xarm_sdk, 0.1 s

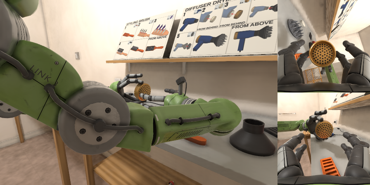R 463 -109 139, 32 95 0, 95 -32 0, 104, tips 18 -60 146, 18 60 147, -18 60 147, -18 -60 147. L 504 -10 154, 48 -87 9, -26 -4 96, 102, tips 18 59 146, 18 -59 147, -18 -46 149, -18 40 150. Base. Camera -17 -416 293, 76 61 -22, 62 -78 -4
right.set_servo_cartesian([463.1, -108.7, 139.4, -84.9, -89.9, -23.8])
right.set_gripper_position(699)
right.move_thumb(18.4, -59.8, 146.5)
right.move_index(18.4, 59.8, 146.8)
right.move_middle(-18.4, 59.8, 146.8)
right.move_ring(-18.4, -59.8, 146.8)
left.set_servo_cartesian([503.9, -9.6, 154.0, 84.4, -14.4, 30.3])
left.set_gripper_position(687)
left.move_thumb(18.4, 59.0, 146.3)
left.move_index(18.4, -58.9, 146.8)
left.move_middle(-18.4, -46.5, 148.6)
left.move_ring(-18.4, 40.2, 150.0)
base.move(0.0, 0.0, 0.0)

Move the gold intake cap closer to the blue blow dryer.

right.set_servo_cartesian([463.3, -108.7, 139.3, -82.4, -89.9, -26.3])
right.set_gripper_position(697)
right.move_thumb(18.4, -59.5, 146.9)
left.set_servo_cartesian([503.1, -9.8, 148.8, 87.3, -7.3, 26.7])
left.set_gripper_position(686)
left.move_index(18.4, -58.6, 146.5)
left.move_middle(-18.4, -35.7, 148.6)
left.move_ring(-18.4, 30.2, 149.5)
base.move(0.1, 0.0, 0.0)
